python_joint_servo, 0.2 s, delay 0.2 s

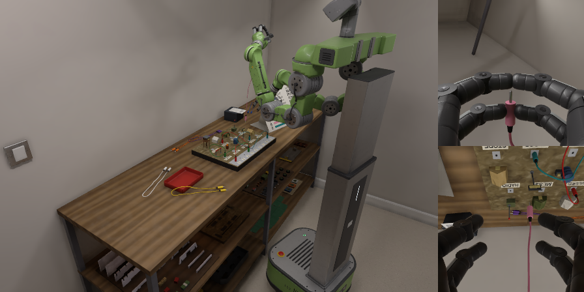R joints -26 -33 85 71 26 -107 -43, 526 -16 255, 56 11 -82, -20 98 0, 60, tips 19 -38 147, 18 38 147, -18 38 146, -18 -38 146. L joints -6 5 64 83 85 -66 21, 553 -45 690, 46 -82 34, -29 -50 -81, 0, tips 19 7 130, 18 -4 130, -18 -12 129, -18 11 129. Torso joints 818. Base. Camera -665 1352 921, 67 -58 -47, -66 -75 0
right.servo_j([-0.462, -0.577, 1.483, 1.235, 0.450, -1.875, -0.759])
right.gripper.move(0.060)
right.move_thumb(0.019, -0.038, 0.147)
right.move_index(0.018, 0.038, 0.147)
right.move_middle(-0.018, 0.038, 0.146)
right.move_ring(-0.018, -0.038, 0.146)
left.servo_j([-0.110, 0.089, 1.119, 1.455, 1.475, -1.151, 0.371])
left.gripper.move(0.000)
left.move_thumb(0.019, 0.007, 0.130)
left.move_index(0.018, -0.004, 0.130)
left.move_middle(-0.018, -0.012, 0.129)
left.move_ring(-0.018, 0.011, 0.129)
torso.move(0.818)
base.move(0.000, 0.000, 0.000)

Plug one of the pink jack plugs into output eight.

right.servo_j([-0.457, -0.574, 1.481, 1.232, 0.454, -1.873, -0.763])
left.servo_j([-0.112, 0.093, 1.116, 1.450, 1.473, -1.149, 0.367])
left.move_thumb(0.019, 0.000, 0.126)
left.move_index(0.018, 0.007, 0.122)
left.move_middle(-0.018, -0.003, 0.124)
left.move_ring(-0.018, 0.002, 0.124)
base.move(-0.007, 0.006, 0.052)
